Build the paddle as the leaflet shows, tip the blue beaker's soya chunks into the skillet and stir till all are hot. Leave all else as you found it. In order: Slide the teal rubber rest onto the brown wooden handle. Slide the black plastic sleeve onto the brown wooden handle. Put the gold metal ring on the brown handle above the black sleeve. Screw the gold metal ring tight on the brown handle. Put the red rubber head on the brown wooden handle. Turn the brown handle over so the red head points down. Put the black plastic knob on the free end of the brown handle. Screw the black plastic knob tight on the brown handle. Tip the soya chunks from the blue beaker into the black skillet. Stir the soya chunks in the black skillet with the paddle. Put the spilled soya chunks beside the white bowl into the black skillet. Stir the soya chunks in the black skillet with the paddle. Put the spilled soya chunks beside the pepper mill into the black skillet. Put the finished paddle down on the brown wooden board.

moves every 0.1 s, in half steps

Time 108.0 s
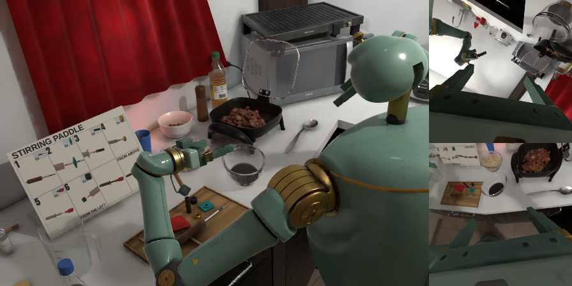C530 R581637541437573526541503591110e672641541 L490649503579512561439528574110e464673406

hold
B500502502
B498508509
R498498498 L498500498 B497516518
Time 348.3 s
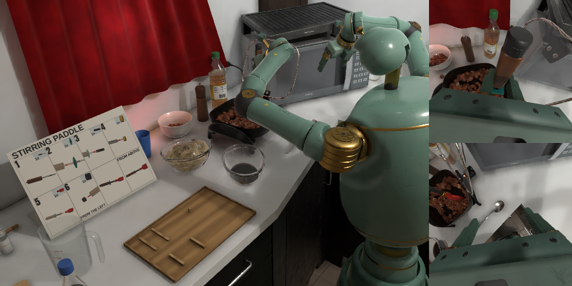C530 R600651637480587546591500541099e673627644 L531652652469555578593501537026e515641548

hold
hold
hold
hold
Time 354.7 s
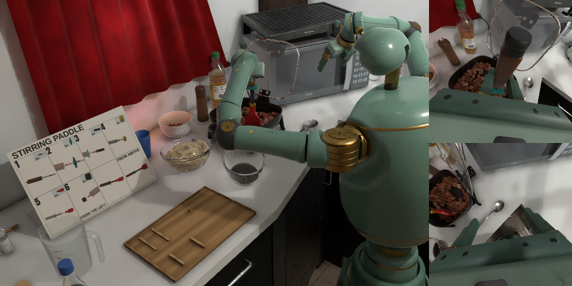C530 R600651637480587546591500540099e673627644 L524653633514556582598501482026e499652524

L518498514502464498500
L518498514500464498500
L516498514500462498500
L516498514500462500500
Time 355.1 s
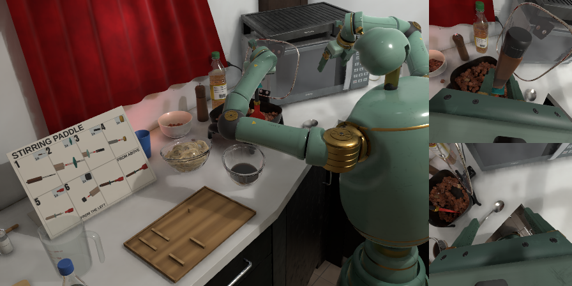C530 R600651637480587546591500540099e673627644 L528652636491556583599501510026e501647530

L516498514500464500500
L518498516500464500500
L516498518502462498500
L514498518502462498500
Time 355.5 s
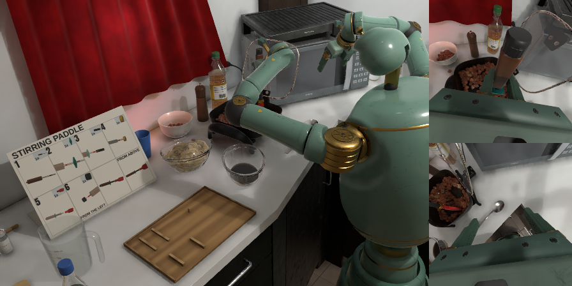C530 R600651637480587546591500540099e673627644 L531652639468555577593501537026e508640540

L514498518500464498500
L512498516500464500500
L508498510502464500500
L494498492502472500500
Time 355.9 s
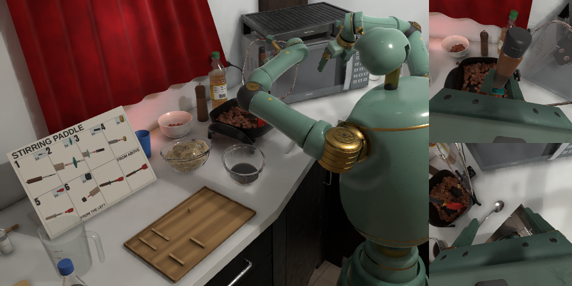C530 R600652637480587546591500540099e673627644 L533652643449555566579502561026e518635550

L480500474502482498500
L469500467
L465498465500498500500e471496467
L467498465e471494463
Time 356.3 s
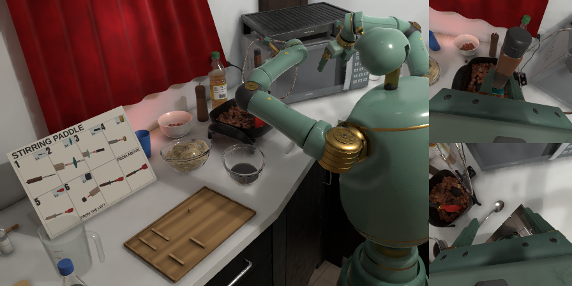C530 R600652637480587546591500541099e673627644 L527652637444555562574500567026e515633545

L469498465
L467498467498504500500
L465500471498510500500
L466500481500522500500
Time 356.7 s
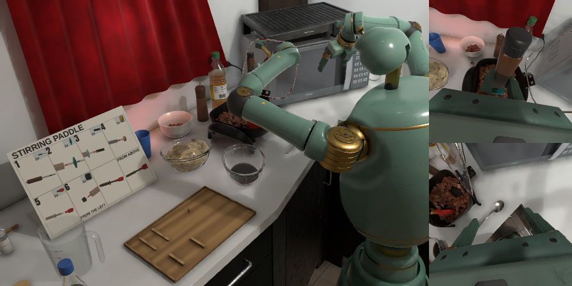C530 R600651637480587546591500541099e673627644 L521652631445555563576501565026e508635537

L470498493500532500500
L474498502500536500500
L476498510500536502500
L476498518500536502500
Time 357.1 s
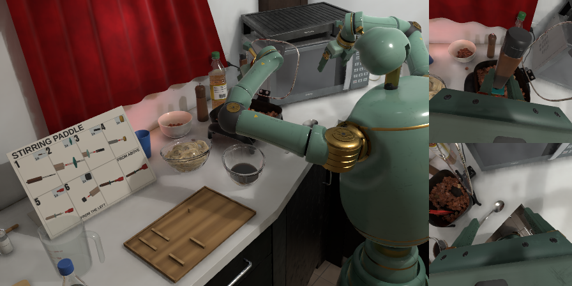C530 R600651637480587546591500541099e673627644 L514653630464556575590501543026e501642528

L472496522500534502500
L466496525502528500500
L464496527502520500500
L467496531502508500500
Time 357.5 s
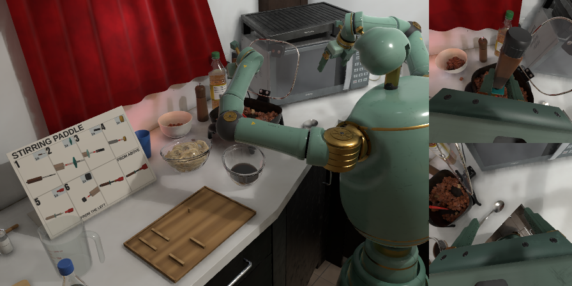C530 R600651637480587546591500541099e673627644 L507652636480556581597501523026e500647526

L469498535502494500500
L469498535502480500500
L470496529500472502500
L482496516502480502500
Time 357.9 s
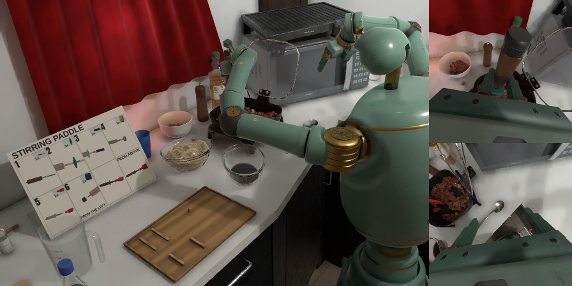C530 R600652637480587546591500540099e673627644 L500652643472556578594501534026e503646533

hold
L500498500
hold
hold
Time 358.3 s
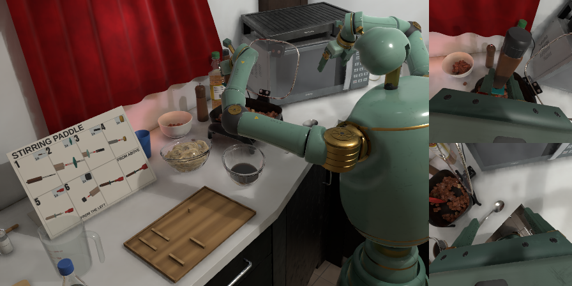C530 R600651637480587546591500541099e673627644 L499652644469555578593500537026e504646534

hold
hold
hold
hold
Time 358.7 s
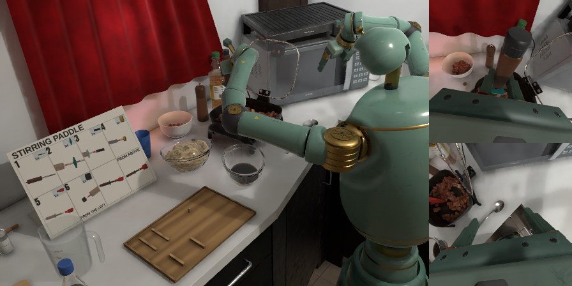C530 R600651637480587546591500541099e673627644 L499652644469555577593501537026e504646534

hold
hold
hold
hold
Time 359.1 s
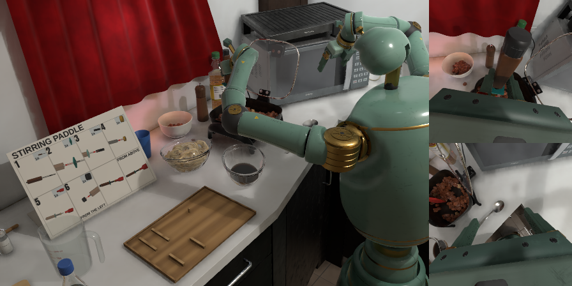C530 R600652637480587546591500540099e673627644 L499652644469555578593501537026e504646534

hold
hold
hold
hold
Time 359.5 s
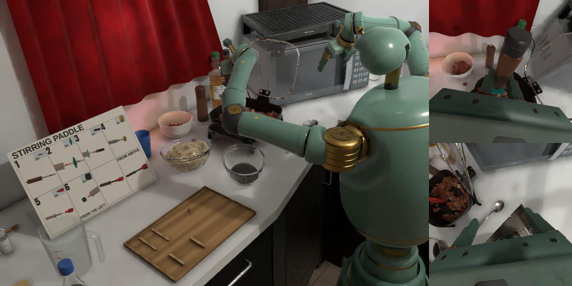C530 R600651637480587546591500540099e673627644 L499652644469555578593501537026e504646534

hold
hold
hold
hold
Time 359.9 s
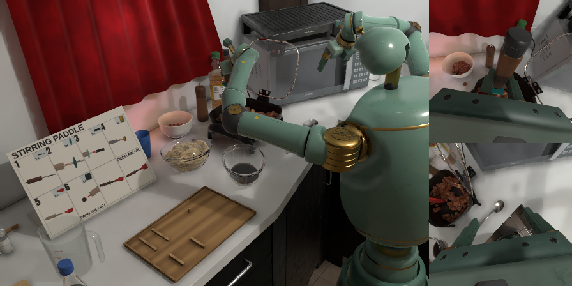C530 R600651637480587546591500540099e673627644 L499652644469555578593501537026e504646534

hold
hold
hold
hold
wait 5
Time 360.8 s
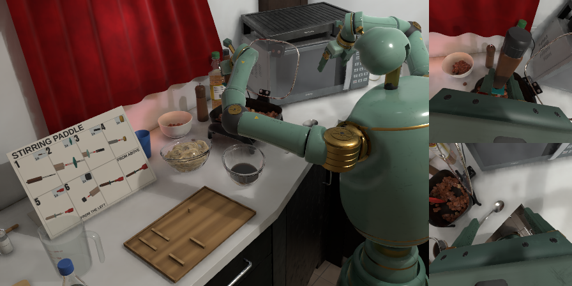C530 R600651637480587546591500540099e673627644 L499652644469555578593501537026e504646534

hold
hold
hold
hold
hold
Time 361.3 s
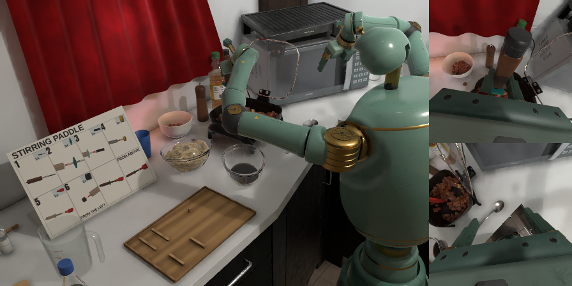C530 R600651637480587546591500540099e673627644 L499652644469555578593501537026e504646534

hold
hold
hold
hold
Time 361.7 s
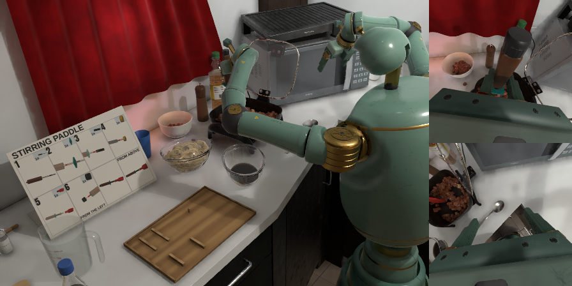C530 R600651637480587546591500540099e673627644 L499652644469555578593501537026e504646534

hold
hold
hold
hold
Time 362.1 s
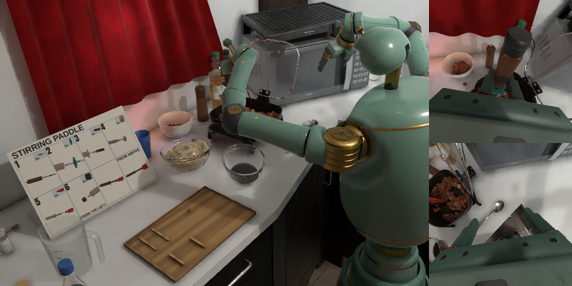C530 R600652637480587546591500540099e673627644 L499652644469555578593501537026e504646534

hold
hold
hold
hold
hold
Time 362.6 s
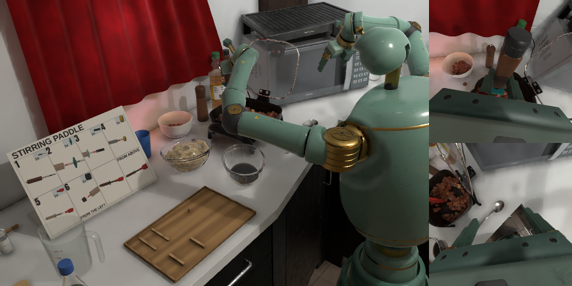C530 R600651637480587546591500541099e673627644 L499652644469555578593501537026e504646534

hold
hold
hold
hold
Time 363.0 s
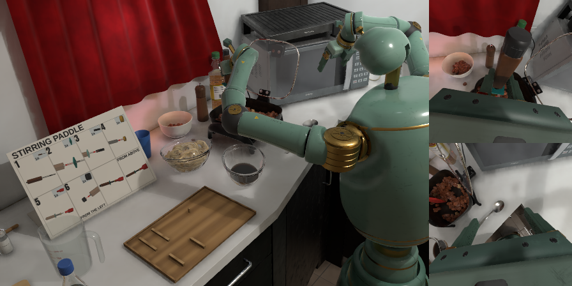C530 R600651637480587546591500540099e673627644 L499652644469555578593501537026e504646534

hold
hold
hold
hold
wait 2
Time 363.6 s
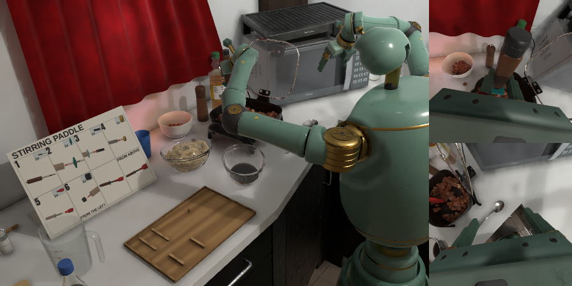C530 R600652637480587546591500540099e673627644 L499652644469555578593501537026e504646534

hold
hold
hold
hold
hold
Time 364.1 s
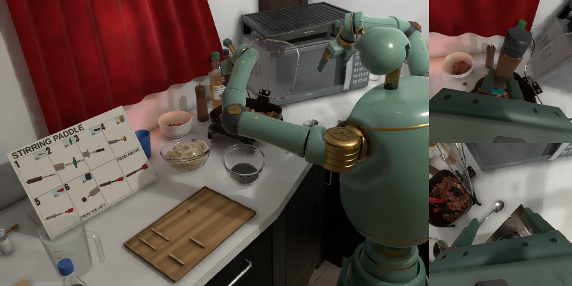C530 R600651637480587546591500540099e673627644 L499652644469555578593501537026e504646534

hold
hold
hold
hold
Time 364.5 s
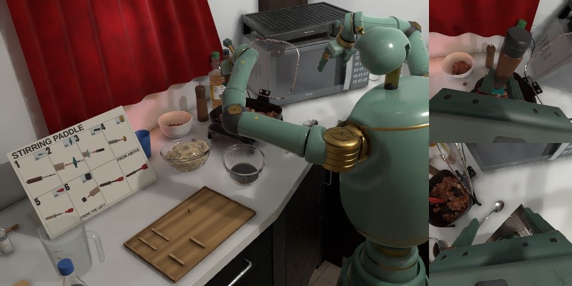C530 R600652637480587546591500540099e673627644 L499652644469555578593501537026e504646534

hold
hold
hold
hold
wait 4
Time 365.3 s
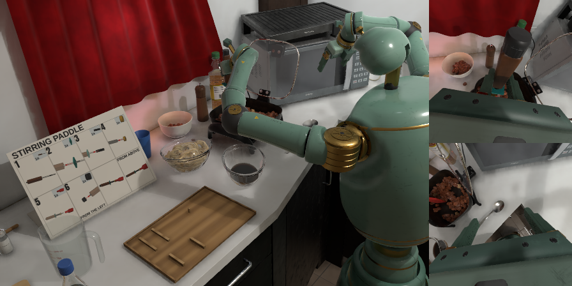C530 R600651637480587546591500540099e673627644 L499652644469555578593501537026e504646534

hold
hold
hold
hold
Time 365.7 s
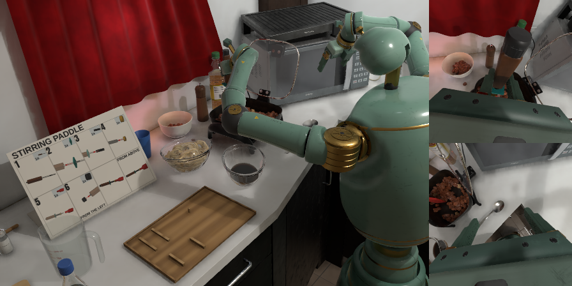C530 R600651637480587546591500540099e673627644 L499652644469555578593501537026e504646534

hold
hold
hold
hold
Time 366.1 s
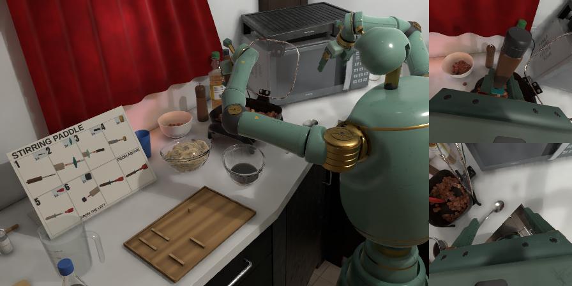C530 R600651637480587546591500540099e673627644 L499652644469555578593501537026e504646534

hold
hold
hold
hold
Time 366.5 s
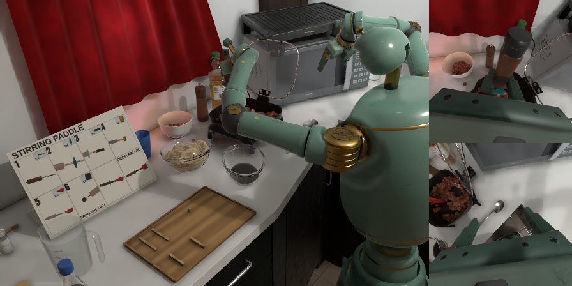C530 R600652637480587546591500540099e673627644 L499652644469555578593501537026e504646534

hold
hold
hold
hold
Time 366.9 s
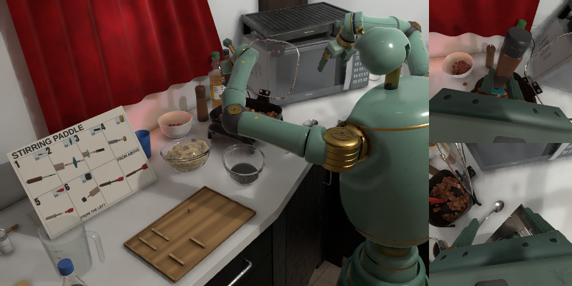C530 R600651637480587546591500540099e673627644 L499652644469555578593501537026e504646534

hold
hold
hold
hold
hold
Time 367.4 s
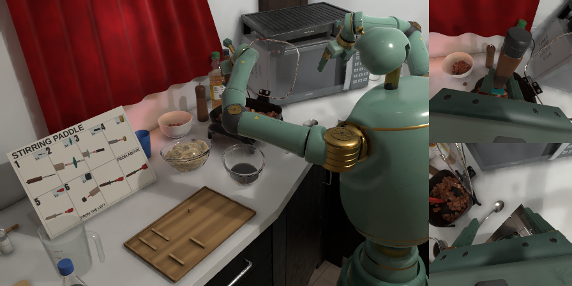C530 R600651637480587546591500540099e673627644 L499652644469555578593501537026e504646534

hold
hold
hold
hold
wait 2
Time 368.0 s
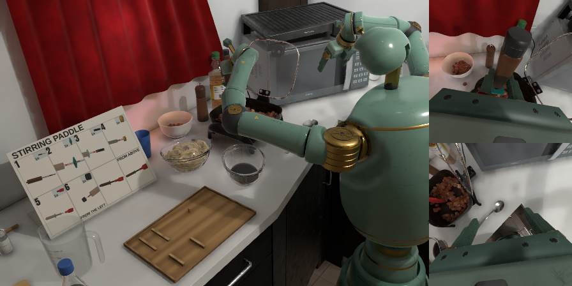C530 R600651637480587546591500540099e673627644 L499652644469555578593501537026e504646534

hold
hold
hold
hold
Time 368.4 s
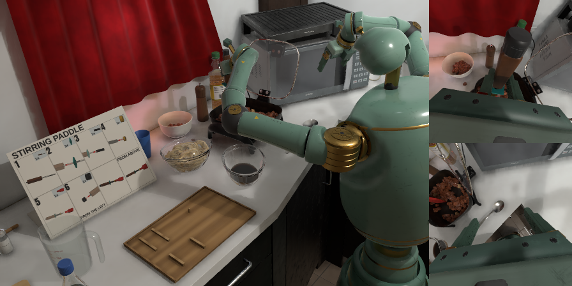C530 R600651637480587546591500540099e673627644 L499652644469555578593501537026e504646534

hold
hold
hold
hold
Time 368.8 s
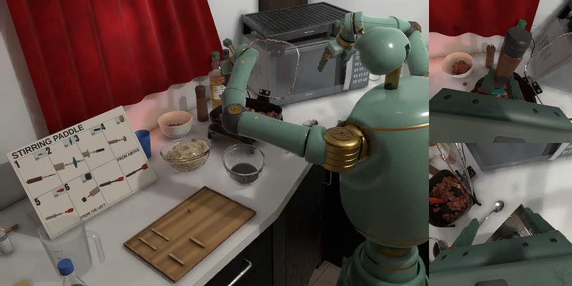C530 R600651637480587546591500540099e673627644 L499652644469555578593501537026e504646534

hold
L502474498
L502452498
L502440498
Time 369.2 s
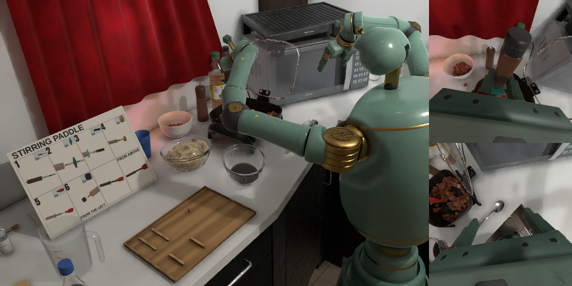C530 R600652637480587546591500540099e673627644 L500647644469555578593501537026e505643535

L502440498
L504440496
L510444490502506500500
L520450474506514502500
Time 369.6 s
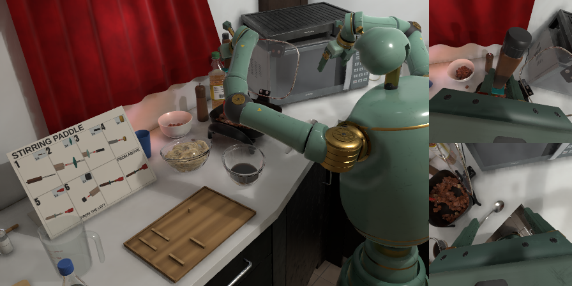C530 R600652638480587546591500540099e673627644 L500637644469555578593501536026e507637536

L531458457510522504500
L541470445512528502500e469506441
L547480439512532502500
L549482437512532502500
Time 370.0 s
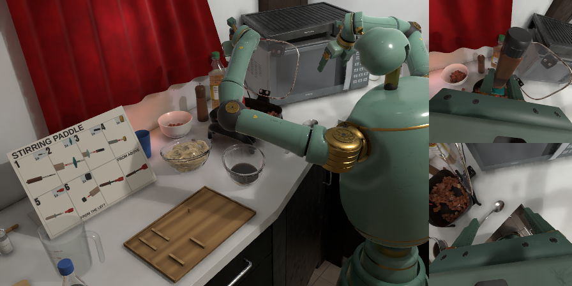C530 R600652637480587546591500541099e673627644 L508629633485547587599500517026e500639524

L551484435512532502500
L551484437512534502500
L549484439512532504500
L541488449510528502500
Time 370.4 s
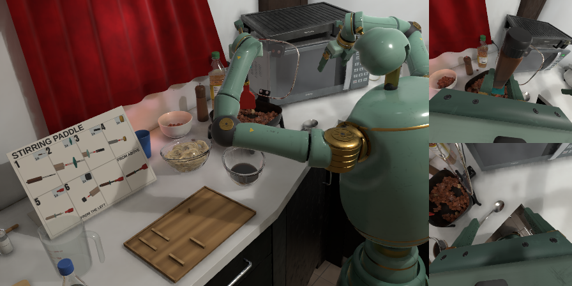C530 R600651637480587546591500541099e673627644 L519625619505539592600501494026e496644512

L531492461508522502500
L518496478
L506498492
hold
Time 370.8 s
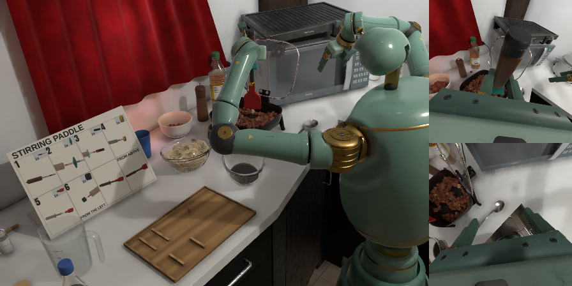C530 R600651637480587546591500541099e673627644 L522624614514536592599503484026e495646507

hold
hold
hold
B500500506
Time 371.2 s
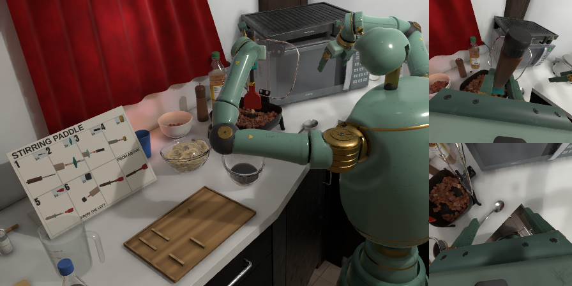C530 R600651637480587546591500541099e673627644 L522624614514536592599502484026e495646508

B500500516
B500501528
B500501540
B499501550
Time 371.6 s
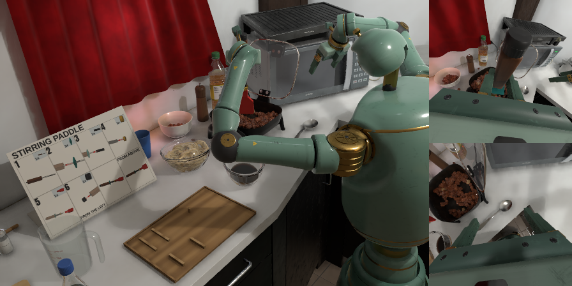C530 R588652634475587544587500549099e663627647 L513624603505536593600502494026e496646497

B499502559
B499502566
B499502572
B499502576
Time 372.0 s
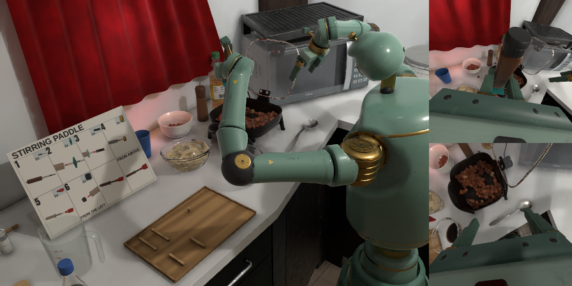C530 R565652622467587538575500566099e637627650 L498624576486536592599502514026e502646470

B500502578
B500502578
B499502576
B499502572
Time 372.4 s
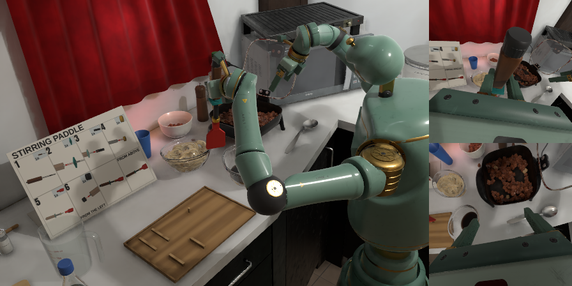C530 R545652606460587530560500580099e606627647 L489624547467536587594502534026e517646441

B499501567
B499501560
B500501551
B500501541
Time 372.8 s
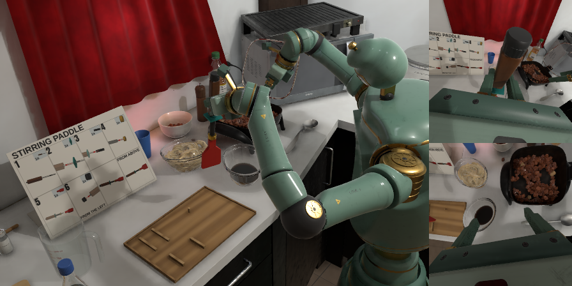C530 R530651586455587522543500590099e583627640 L486624518451536579585502552026e533646421

B500501529
B500501517
B500500508
B499499509
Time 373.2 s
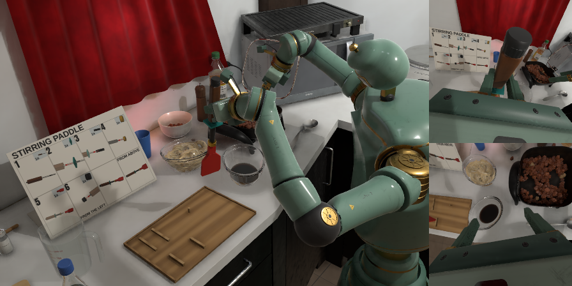C530 R527651581454587520539500592099e576627637 L486624511447536577583502556026e539646415

B498497519
B497495531
B497493542
B496491552
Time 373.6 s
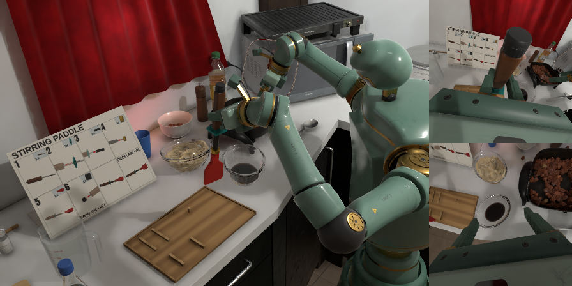C530 R522651572452587515529500596099e567627633 L489624498439536571576502564026e549646409

B495489561
B495488568
B494488573
B494487577
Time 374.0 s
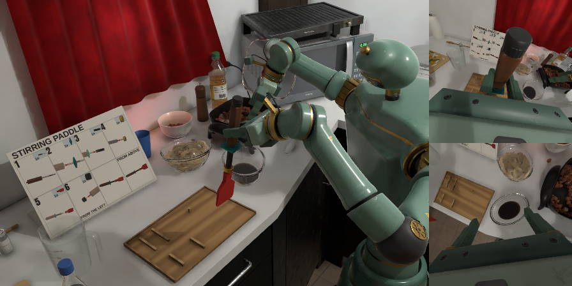C530 R515652553450587504508500600099e547627623 L499624474426536557561502579026e575646399

B494487578
B494487576
B494488573
B495489568
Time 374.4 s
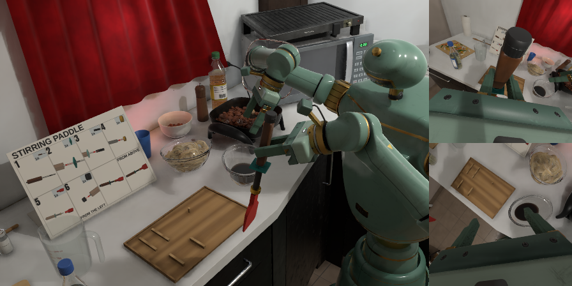C530 R513652532450587493486500599099e528627606 L515624451415536538542502591026e606646395

B496490560
B496491551
B496493542
B497495531
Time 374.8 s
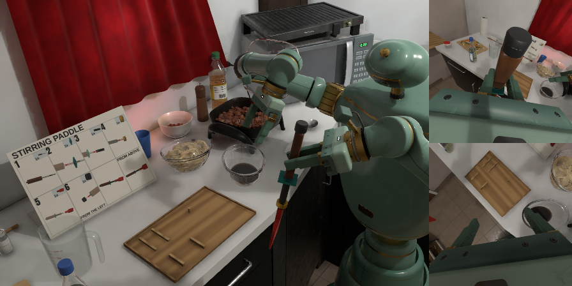C530 R514652519452587486473500596099e517627592 L526624439411536527530502595026e628646396

B499497518
hold
hold
hold
